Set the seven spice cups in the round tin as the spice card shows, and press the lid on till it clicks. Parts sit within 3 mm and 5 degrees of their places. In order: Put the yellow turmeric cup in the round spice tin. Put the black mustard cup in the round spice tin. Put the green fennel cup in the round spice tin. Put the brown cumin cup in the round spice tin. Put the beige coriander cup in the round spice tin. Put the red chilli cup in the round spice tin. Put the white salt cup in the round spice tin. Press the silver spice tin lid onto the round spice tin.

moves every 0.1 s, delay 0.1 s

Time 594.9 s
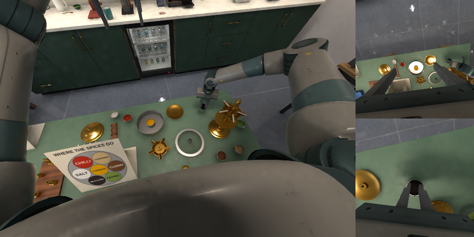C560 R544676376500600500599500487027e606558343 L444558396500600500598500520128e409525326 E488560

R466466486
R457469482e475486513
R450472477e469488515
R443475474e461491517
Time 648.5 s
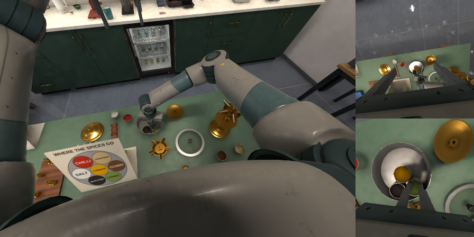C560 R462680337500600500599500486027e537575351 L445557396500600500598500520128e410524326 E488560

R501505500
R502503500
hold
hold
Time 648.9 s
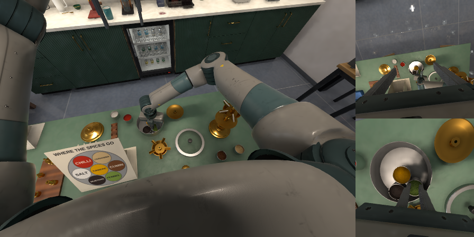C560 R462682337499600500599500487027e537576351 L445557396500600500598500520128e409524326 E488560

hold
hold
hold
hold
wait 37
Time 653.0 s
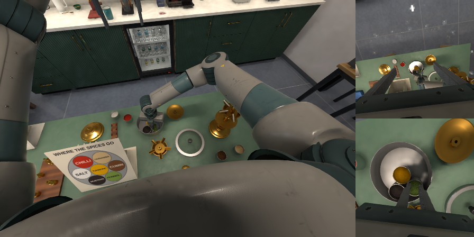C560 R462682337499600500599501487027e537576351 L445557396500600500598500520128e410524326 E488560

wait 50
R502503499500500499490
hold
hold
hold
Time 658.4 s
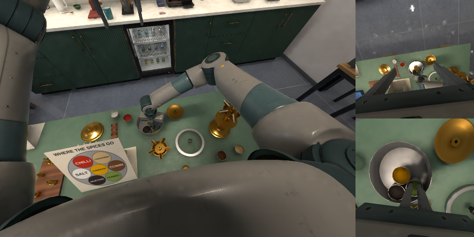C560 R462682337499600500599500487017e537576351 L445557396500600500598500520128e410524326 E488560

hold
hold
R500500498
R500496498e498495499 L500494498e503495501
R500488498e498488499 L500487498e503488501
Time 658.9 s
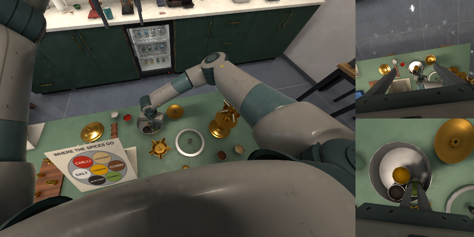C560 R462682337500600500599500487017e537576351 L445557396500600500598500520128e410524326 E488560

R500478499e499479500 L501477498e504479501
R501468499e501472501 L501469498e506472501
R501466499e501471501 L501467498e506469501
R501468499e500472500 L501468498e505470501
